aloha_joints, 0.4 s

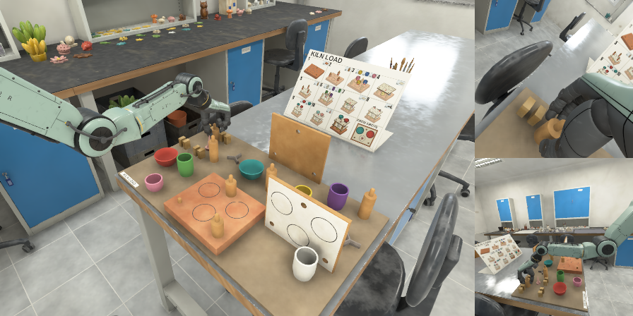R joints -15 33 63 -4 -59 6, 773 195 51, 0 0 -100, 99 17 0, 31, tips 19 31 149, 31 81 150, 8 82 150, -13 48 80. Torso joints 753. Base. Camera 215 -606 645, 51 61 -60, 77 -64 0
[-0.264, 0.575, 1.102, -0.070, -1.034, 0.109, 0.27, 0.019, 0.031, 0.149, 0.031, 0.081, 0.150, 0.008, 0.082, 0.150, -0.013, 0.048, 0.080, 0.753, 0.000, 0.000, 0.000]

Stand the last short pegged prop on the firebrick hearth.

[-0.264, 0.573, 1.103, -0.070, -1.031, 0.110, 0.23, 0.019, 0.030, 0.149, 0.031, 0.078, 0.150, 0.008, 0.072, 0.150, -0.013, 0.048, 0.080, 0.753, 0.000, 0.000, 0.000]
